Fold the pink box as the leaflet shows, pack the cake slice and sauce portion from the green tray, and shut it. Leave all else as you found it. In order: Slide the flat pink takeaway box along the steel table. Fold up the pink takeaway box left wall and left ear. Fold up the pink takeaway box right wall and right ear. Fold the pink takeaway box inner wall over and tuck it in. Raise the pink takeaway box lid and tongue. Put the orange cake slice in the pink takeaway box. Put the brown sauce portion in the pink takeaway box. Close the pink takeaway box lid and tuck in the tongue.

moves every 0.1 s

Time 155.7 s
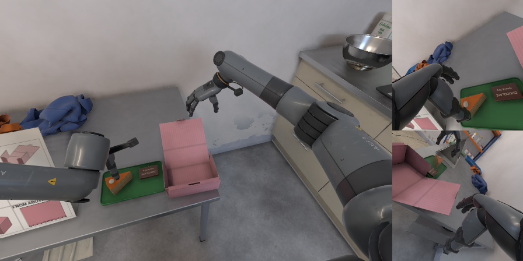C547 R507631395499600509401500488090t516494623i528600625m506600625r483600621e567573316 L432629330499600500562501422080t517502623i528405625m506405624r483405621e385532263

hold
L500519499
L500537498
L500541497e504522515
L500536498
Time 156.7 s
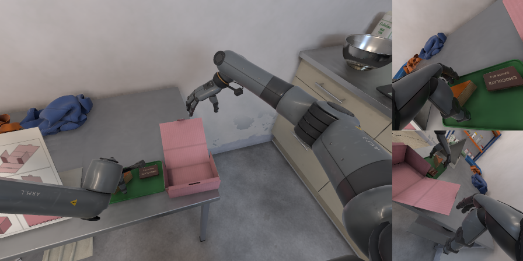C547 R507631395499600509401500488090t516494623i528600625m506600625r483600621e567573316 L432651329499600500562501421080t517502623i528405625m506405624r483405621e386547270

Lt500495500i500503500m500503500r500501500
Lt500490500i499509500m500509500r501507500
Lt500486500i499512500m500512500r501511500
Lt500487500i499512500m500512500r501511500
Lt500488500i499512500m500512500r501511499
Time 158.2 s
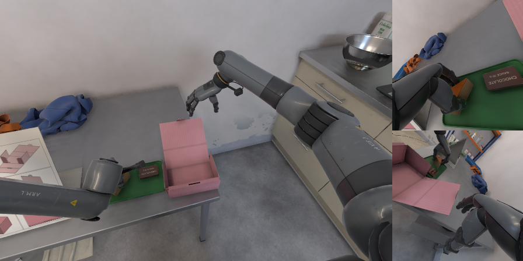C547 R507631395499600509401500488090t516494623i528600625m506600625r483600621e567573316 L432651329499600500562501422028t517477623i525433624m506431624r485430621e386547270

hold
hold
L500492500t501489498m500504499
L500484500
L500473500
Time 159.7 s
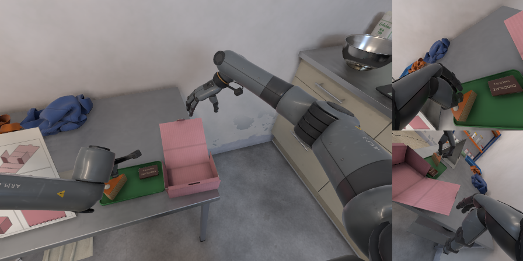C547 R507631395499600509401500488090t516494623i528600625m506600625r483600621e566573317 L432639329499600500560501420005t518462621i524442624m506438624r486436621e384540265

L499500498500515500500t499535504i503466504m500466503r497468503
L499500497500517500500t499547500i504458500m500461501r497465500
L499499497500518499500t500536497i503469497m500473499
L499499497501518499500t500521496i502482496m500485497r498484497
L499499498501518500500
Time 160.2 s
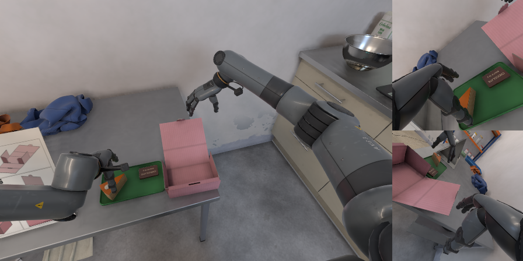C547 R507631395499600509401500488090t516494623i528600625m506600625r483600621e567573317 L432639328500600501531501405096t517511622i529396624m506395625r482396622e379539257

L498499498500518500500
L498499498500517500500
L499499497500517499500
L499499497500518499500
L499499498500518500500
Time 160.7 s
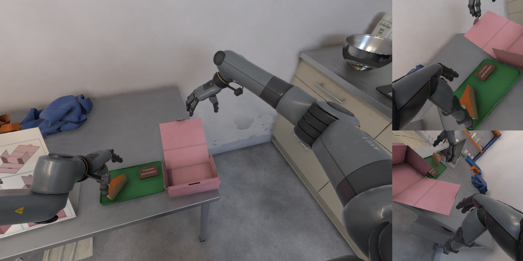C547 R507631395499600509401500488090t516494623i528600625m506600625r483600621e567573317 L431638326500600501498501400096t517513622i529395624m506393624r482393621e376538249

L498499498500517500500e495501488
L498499498500517500500e495502488
L499500497500517499500
L499499498500517499500
L499498498500518500500
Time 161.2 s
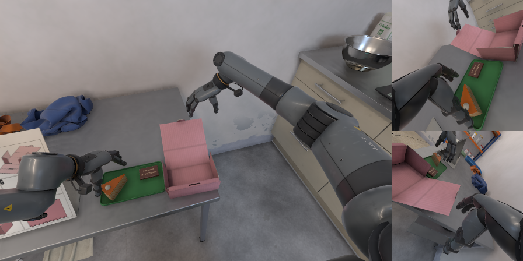C547 R507632395499600509401500488090t516494623i528600625m506600625r483600621e566574317 L431639325501600501466501406096t517513622i529395624m506393624r482393621e375538245

L499499498500518500500e501494499
L499499498500517500500e502493501
L499499497500517500500e506487507
R500500500 L499499498500516500500e508483511
L500499499500509500500
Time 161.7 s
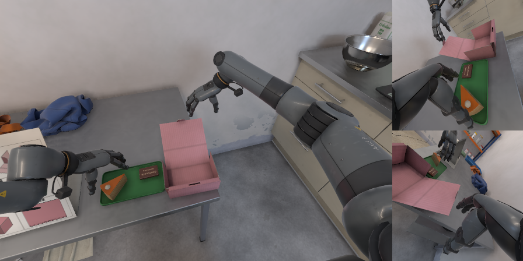C547 R507631395499600509401500488090t516494623i528600625m506600625r483600621e567573316 L431638323501600501439502421096t517513622i529395624m506393624r482393621e377532247

L500500500
hold
hold
L500516500t500497501i500501500m500503500r500503500
L500532501t500496501i500503501m500502500
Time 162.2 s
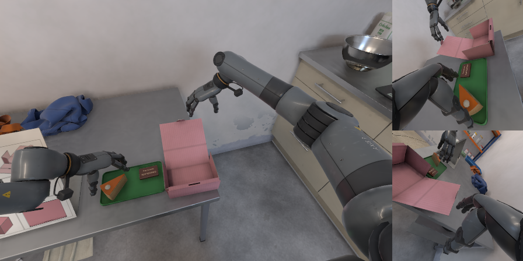C547 R507631395499600509401500488090t516494623i528600625m506600625r483600621e566573317 L431643323501600501439501421096t517512622i529397625m506395624r482395621e377534248

L499535500t500498500i500501500m500502500r500501500
L499528500500500500500t500496501i500499500m500502500r500501500
L500516500t500501500i500497499m500501500
hold
hold
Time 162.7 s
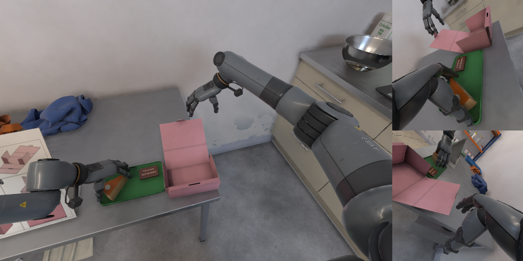C547 R507631395499600509401500488090t516494623i528600625m506600625r483600621e566573316 L430652324501600501438501421096t517510623i529397624m506396624r482397621e375545250

Lt500494501i500503500m500503500r500502500
Lt500489501i499509500m500509500r501507500
Lt500488500i499513500m500513500r501511500
Lt500489500i499512500m500513500r501511500
Lt500489500i499512500m500512500r501511500
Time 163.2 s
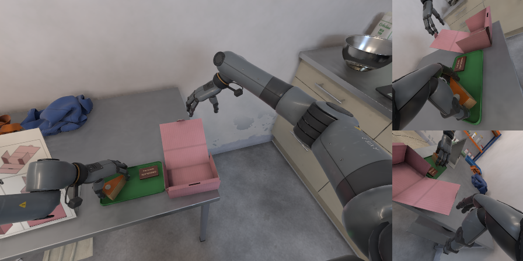C547 R507631395499600509401500488090t516494623i528600625m506600625r483600621e566573316 L430652324501600501439501421069t517496624i527411625m506411624r483409621e375545249

Lt500497500i500501500m500501500r501508500
Lt500495500i500501500m500499500r501506500
Lt500492500i500502500m500499500
Lm500501500
Lt500491500i500505500m500503500r500502500
Lm500504500
Li500505500r500502500
Lt501492500
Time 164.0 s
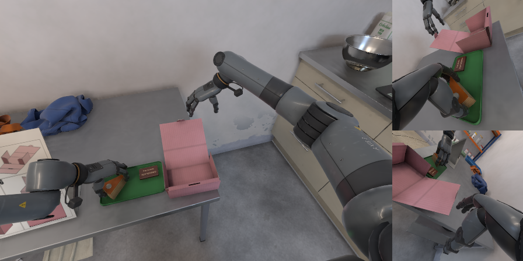C547 R507631395499600509401500488090t516494623i528600625m506600625r483600621e566573316 L430652324501600501439501421064t516492624i527413625m506411624r484418621e375545249

L500499500
L500493500
L500484499
L500473499
L500464500
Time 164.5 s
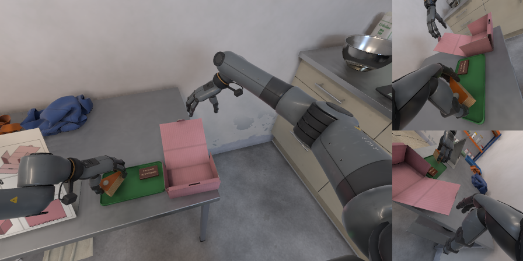C547 R507631395499600509401500488090t516494623i528600625m506600625r483600621e566573316 L430644323501600501439502421064t517492624i527413625m506411625r484418621e376539248

L500459500
L500461500
L500476500
L500492500
hold
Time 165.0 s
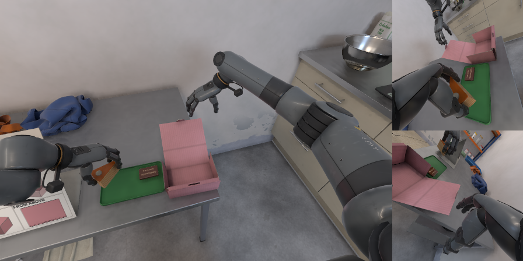C547 R507631395499600509401500488090t516494623i528600625m506600625r483600621e566573317 L430631323501600501439501421064t517492624i527413625m506411625r484418621e380524247

L500500500
hold
L504499500500501501500
L522500502500508500500
L541500504500515500500
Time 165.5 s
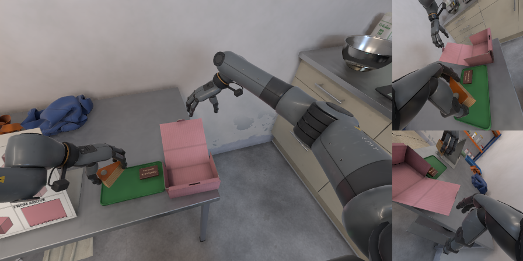C547 R507631395499600509401500488090t516494623i528600625m506600625r483600621e567573317 L436632324501600501433501426064t517492624i527413625m506411625r484418621e382523250

L551499506500518500500
L552498505500518500500
L551498505500519500500
L549499504500519500500
L549499504500518500500e543488536
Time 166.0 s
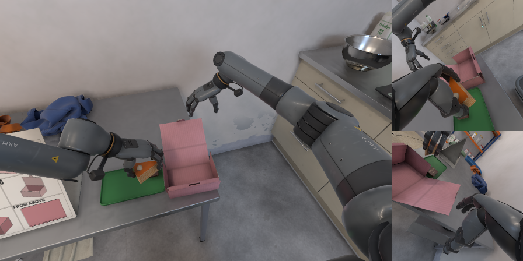C547 R507631395499600509401500488090t516494623i528600625m506600625r483600621e566573317 L463631326501600500411500454064t517492624i527413625m506411625r484418621e397518271

L551499504500518499500e547489532
L551498504500518499500e551491529
L549499504500518500500e551495525
L544505504501516500500e544503522
L535514503501513500500
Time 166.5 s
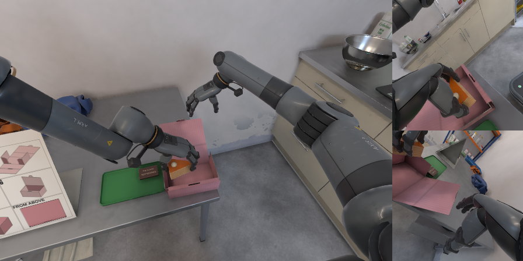C547 R507631395499600509401500488090t516494623i528600625m506600625r483600621e566573316 L488633328500600500401500484064t517492624i527413625m506411625r484418621e423514286

L520527501500508499500
L506536501
L499536500
L498530500
L499522499
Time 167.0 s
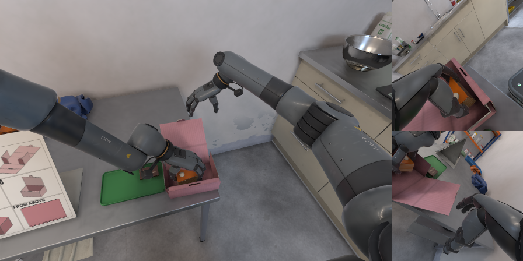C547 R507631395499600509401500488090t516494623i528600625m506600625r483600621e567573316 L492650328501600499401501488064t517492624i527413625m506411625r484418621e426529293

L500516500
L500509500t500496500i500502500m500502500r500497500
Lt500504500i500496500m500498500r499492500
Lt500508500i501493500m500495500r499488500
Lt500509500i501493500m500495500
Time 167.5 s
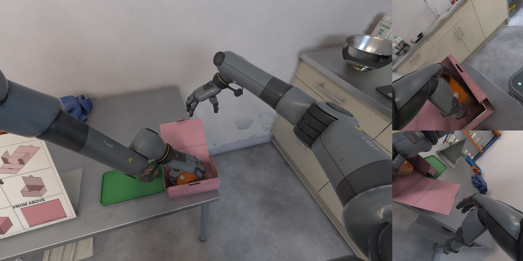C547 R507631395499600509401500488090t516494623i528600625m506600625r483600621e566573316 L492653328501600500401501488073t517497624i528408625m506408625r483409622e425534294

L500500500t500506500i501494500m500496500
Lm500497500
Li500499500m500499500
L500497500i500501500
L499484499m500501500
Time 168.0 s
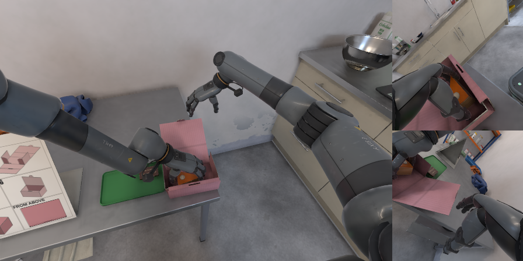C547 R507631395499600509401500488090t516494623i528600625m506600625r483600621e566573316 L492652328501600500401501488080t516501624i528405625m506404625r483406621e425533294

L499468500i500501500
L498456500
L496454500500498500500
L494468501500492500500
L492486503500486500500
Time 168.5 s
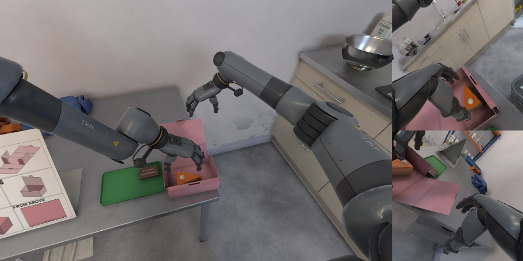C547 R507631395499600509401500488090t516494623i528600625m506600625r483600621e566573317 L490633329501600500402502480080t516501624i528405625m506405625r483406621e424517288

L491497503500483500500
L490500503500482500500
L489501502500482500500
L488500502500482500500
L487500503500481500500
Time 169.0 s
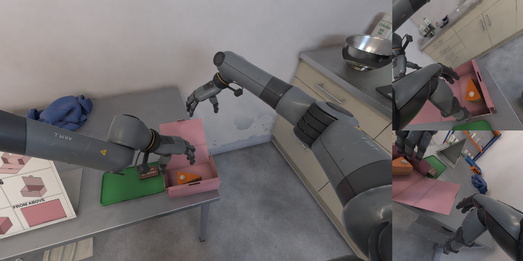C547 R507631395499600509401500488090t516494623i528600625m506600625r483600621e566573316 L484632331501600500414501449080t516501624i528405625m506405625r483406621e404528282

L487501504500481500500
L488502504500482500500
L489501503501482500500
L489501503501482500500
L488501503501482500500
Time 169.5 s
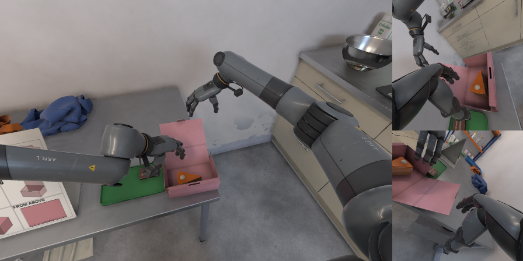C547 R507631395499600509401500488090t516494623i528600625m506600625r483600621e566573316 L478633333501600501436502423080t516501624i528405625m506405625r483406621e391542275

L487501503500482500500
L488501503500482500500
L489501503500482500500
L488501503500482500500
L488501503500482500500
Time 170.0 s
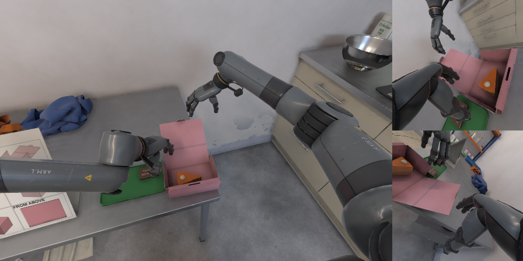C547 R507631395499600509401500488090t516494623i528600625m506600625r483600621e566573316 L471634335501600501466502406080t516501624i528405625m506405625r483406621e387549272

L489501502501482500500
L489501502501482500500
L488501503500482500500t500498500i500503500m500503500r500502500e500503502
L488501503500482500500t500492500i499509500m500508500r501507500e501502503
L488502503500482500500t500497500i500501500m500501500r501506500e502504503
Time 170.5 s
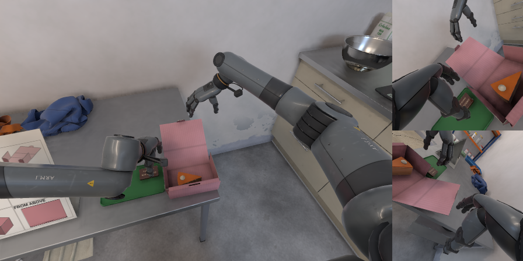C547 R507632395499600509401500488090t516494623i528600625m506600625r483600621e566573316 L464635337501600502500502400070t516497624i527411625m506410625r484410621e387552271

L488502502500482500500t500495500i500503500m500501500r501506500e502505503
L488501503500482501500t500499500i500503500m500502500r500501500
L489501503500482501500t500496500m500505500r500503500
L490500503500483500500t500496500i500505500m500505500
L493500502500489500500t500496500i500503500m500504500
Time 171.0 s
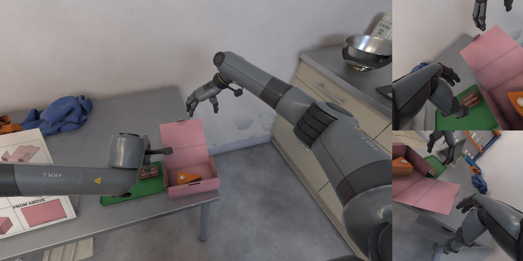C547 R507632395499600509401500488090t516494623i528600625m506600625r483600621e566573316 L458635339500600502531502405062t517493624i527415625m506414625r484415621e388555273

Lt500498500m500501500
Lt500494500i500504500m500502500
Lt501500500i500501500m500501500
L500503499t500496500i500502500m500502500
L500519500500502500500t500502500i500498500m500501500
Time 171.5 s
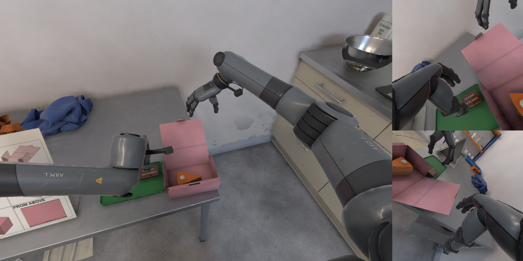C547 R507632395499600509401500488090t516494623i528600625m506600625r483600621e566574317 L458636339500600502532502405055t517489624i527418625m506416625r484415621e389555273

L500536500500503500500e504517503
L499541499500503500500t500502500e505519503
L499537500500503500500e504519502
L499528500e503516501
L499520499e503512500
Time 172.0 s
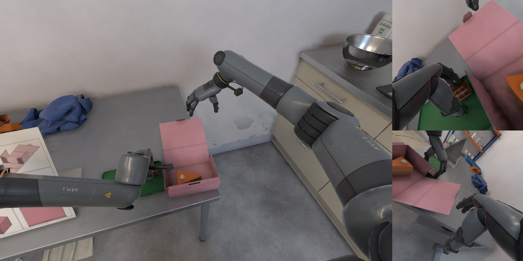C547 R507631395499600509401500488090t516494623i528600625m506600625r483600621e567573316 L457654339499600502528502404058t517490624i527416625m506416625r484415621e391564275

L500510500e502506500
Le501502500
hold
hold
hold
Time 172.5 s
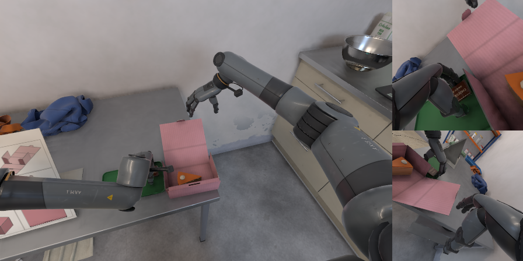C547 R507632395499600509401500488090t516494623i528600625m506600625r483600621e566574317 L457656339500600502528502404058t516491624i527416625m506416625r484415621e392566275

Lt501494500i499506500m500506500r500505500
Lt501489500i499511500m500511500r501511500
Lt501488500i499512500m500512500r501512500
Lt500488500i500505500m500505500r500505500
Lt500498500r501506499
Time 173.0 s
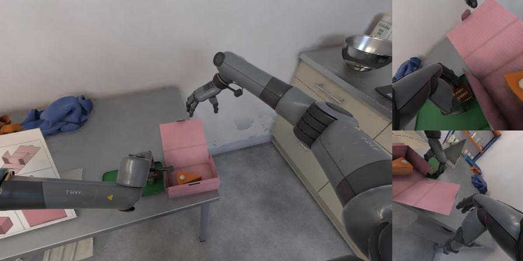C547 R507632395499600509401500488090t516494623i528600625m506600625r483600621e566574317 L457656339500600502528502404043t516486624i526426625m506426625r485426621e391566275

Lt501496499i500502499m500501499r500505499
Lt501491499i500506499m500503499
L499500500t501487498i499507499m500503499r500501500
L499494500i500505499
L499484500t501485498i499507499m500505499r500501500
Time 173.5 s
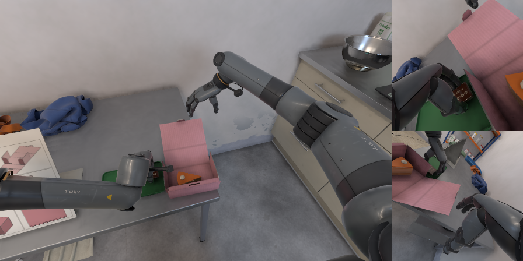C547 R507632395499600509401500488090t516494623i528600625m506600625r483600621e566574316 L457654339500600502528502404041t517485623i526427624m506427624r485428621e391566275

L500473500i499508499
L501464500e493478497
L500455500e493472496
L500461500e494477495
L500480500e497488497
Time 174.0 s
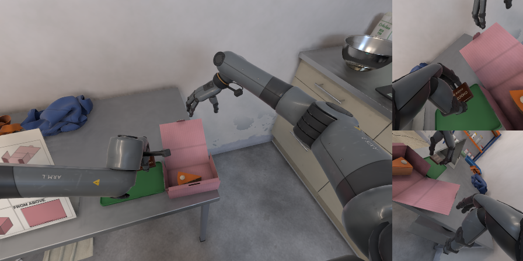C547 R507632395499600509401500488090t516494623i528600625m506600625r483600621e566574317 L457636339500600502528502404040t517485623i526428625m506428624r485429621e388555273

Le500498500
hold
hold
hold
L523499501500501500500
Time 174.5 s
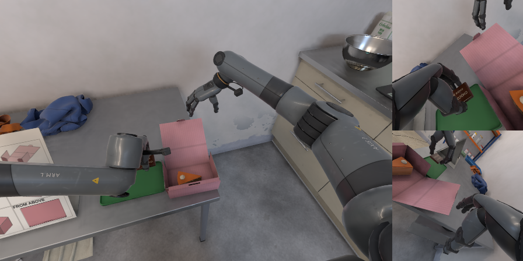C547 R507631395499600509401500488090t516494623i528600625m506600625r483600621e566573317 L458635339499600502528502404040t517485623i526428625m506428624r485429621e388554273

L546498503500502500500e528506529
L558498504500503500500e537508534
L558499504500503500500e538509530
L557498503501503500500e541509527
L555498502501502500500e543509524
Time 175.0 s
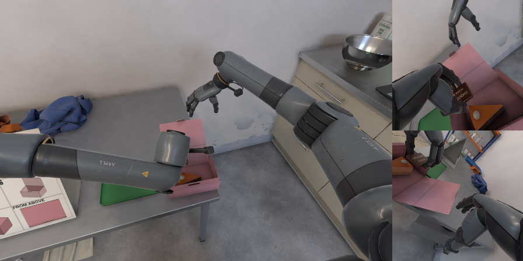C547 R507632395499600509401500488090t516494623i528600625m506600625r483600621e566574316 L488635341499600502523502403040t517485623i526428625m506428624r485429621e406559288

L554499502500502500500e544508521
L551504503500503500500e542510516
L534519502e531514509
L514535501e517520502
L501541499e509523498
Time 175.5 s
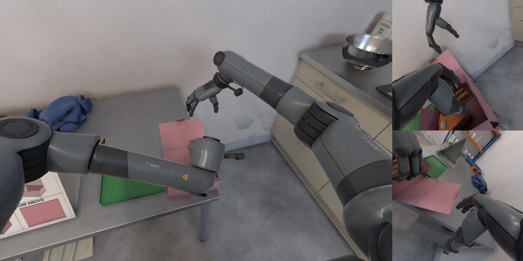C547 R507631395499600509401500488090t516494623i528600625m506600625r483600621e566573316 L505644342499600502521502402040t517485623i526428625m506428624r485429621e425565295

L499537499e507520497
L500530499e505515497
L500521500t500490499i500506499m500504499e503511498
L500510500t500496500i500502500m500501500r500501500
Lt500501500i500499500m500499500r500499500
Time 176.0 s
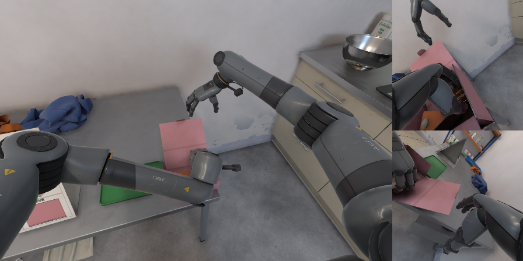C547 R507631395499600509401500488090t516494623i528600625m506600625r483600621e566573316 L506656342499600502520503402041t516485624i526428625m506428625r485429621e428572294

Lt500501500i500499500m500499500r500498500
Lt500502500i500498500m500498500r500497500
Lt500502500i500497500m500497500r500497500
L500501500t500504500i500496500m500496500r500496500
hold
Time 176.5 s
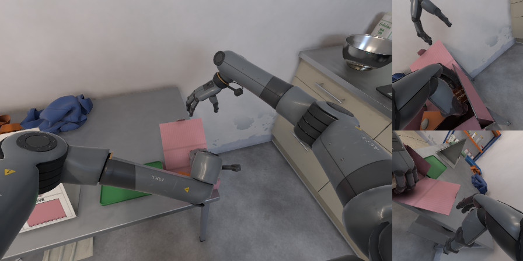C547 R507631395499600509401500488090t516494623i528600625m506600625r483600621e566573316 L506656342500600503521503402048t516488624i526423625m506423625r485424621e428572294

Lt501504500
hold
R499502500t500504500i500496500m500498500r500498500 L500498499
R493511502t500509500i499491500m500492500r501492500 L500484499
R485520504501501501500t500512500i499488500m500488500r501489500 L500466500t500499500i500498500m500498500r500498500
R476517501t500512500i499488500m500488500r501489500 L499453500t500496500r500497500e491474503
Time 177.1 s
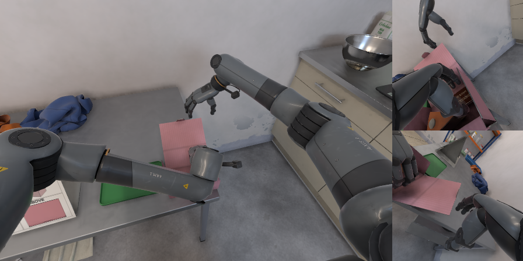C547 R504635396498600509401499489074t516502624i528591625m506593625r483592621e562575317 L506649342500600503520503402053t517491624i526422625m506422625r485423621e426569294

R471510497t500505500i500495500m500490500r500495500 L499449498500501500500t500498500i500495500m500495500r499494500e490471503
R469503494t500505500i500495500m500495500r500495500 L499461490501506501500t500505500i501490500m500490500r499490500e489476501
R469502492i500499500m500500499r500496500 L499477481501513502500t500512500i501486500m500486500r499486500
R467500492t501508500i500496500m500500499 L498487477502517503500t500516500i502484500m500483500r499485500
R469501492t500501500i500499500m500499500 L497492474502518503500t500517499i502484499m500483500r499484500
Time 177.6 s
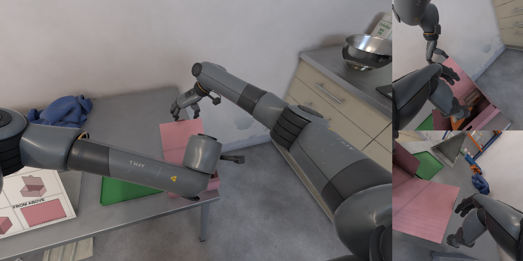C547 R487639393498600509401499489057t517511624i527584625m506585624r484584621e553576317 L505631335498600505504505400077t517500624i528406625m506406625r483407621e419558294

R480500496t500505500i500496500m500496500 L497494473502518503500t500513498i501488498m500487499r499486500
Rt500498500i500501500m500499501 L497495473502518503500r499492499e485488494
Rt500498500i500501500 L497495473502519503500m500497500r500496499
Rm500501500 L496496474502519503500
L494500474502518503500
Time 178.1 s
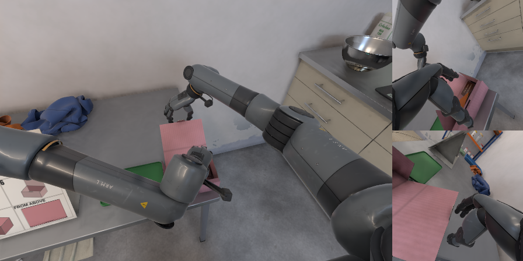C547 R482640392498600509401499489055t517511624i527583625m506583625r484583621e550577317 L503630321495599511470509405096t517513622i529397625m506393625r482393621e410554290

L493502476503518503500
L491507477502518503500
L489510478502518503500e483495490
L489512478502518503500
L489512478502519503500
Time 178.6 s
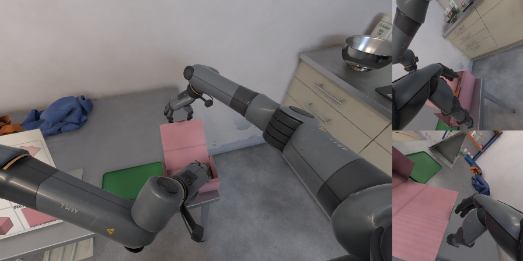C547 R482640392498600510401499489056t517511624i527583625m506583624r484583621e550577317 L498633308494598518439511421096t517513622i529397625m506393625r482393621e401552285

L488512477502519503500
L487512479502518503500
L489514482502516503500
L491518487502514502500
L495524495501508501500e497511497
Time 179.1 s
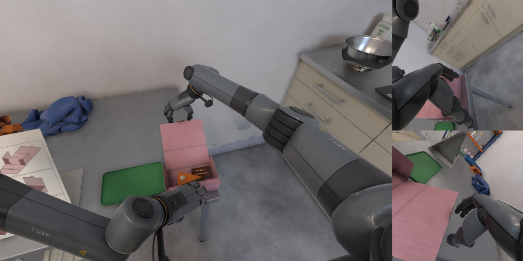C547 R482640392498600510401499489056t517511624i527583625m506583624r484583621e550577317 L493641298496597524417510445096t517513622i529397625m506393625r482393621e393554278

L497527501
R500500500 L499518502
L500506501499500500500
hold
hold
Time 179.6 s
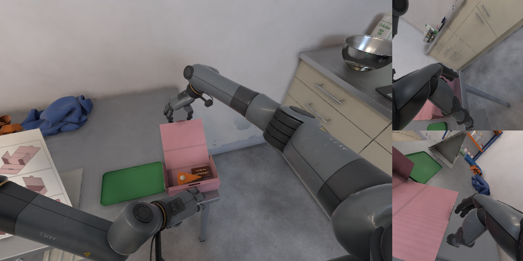C547 R482639392498600510401499489056t517511624i527583625m506583624r484583621e550577317 L492648298496597524416510447096t517513622i529397625m506393625r482393621e394558279

hold
hold
hold
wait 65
L499500503
R501499498 L498500505
